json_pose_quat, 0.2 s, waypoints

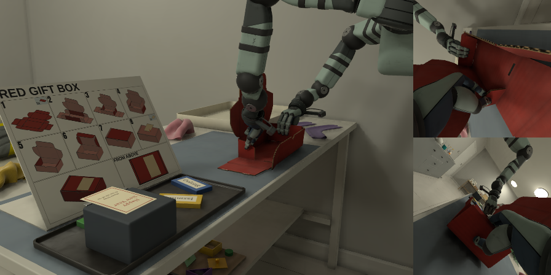R 435 -127 829, 2 49 -87, 3 87 49, 10, tips 11 31 101, 16 53 104, 3 54 104, -11 54 102. L 477 88 827, 43 0 -90, -2 100 -1, 0, tips 13 -33 103, 14 -42 103, 6 -38 53, -8 -36 47. Base. Camera -48 1101 1123, 54 -81 -23, -83 -56 1
{"right": {"position": [0.435, -0.127, 0.829], "rotation": [0.004, 0.016, 0.967, 0.254], "gripper": 0.010, "thumb": [0.011, 0.031, 0.101], "index": [0.016, 0.053, 0.104], "middle": [0.003, 0.054, 0.104], "ring": [-0.011, 0.054, 0.102]}, "left": {"position": [0.477, 0.088, 0.827], "rotation": [0.219, -0.013, 0.976, -0.004], "gripper": 0.000, "thumb": [0.013, -0.033, 0.103], "index": [0.014, -0.042, 0.103], "middle": [0.006, -0.038, 0.053], "ring": [-0.008, -0.036, 0.047]}, "base": [0.000, 0.000, 0.000]}

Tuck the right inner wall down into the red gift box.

{"right": {"position": [0.436, -0.123, 0.816], "rotation": [0.002, 0.016, 0.984, 0.175], "gripper": 0.000, "thumb": [0.016, 0.061, 0.085], "index": [0.017, 0.036, 0.098], "middle": [0.003, 0.045, 0.102], "ring": [-0.010, 0.047, 0.099]}, "left": {"position": [0.477, 0.089, 0.823], "rotation": [0.217, -0.013, 0.976, -0.004], "thumb": [0.021, -0.064, 0.084], "index": [0.021, -0.015, 0.083], "ring": [-0.008, -0.035, 0.048]}}
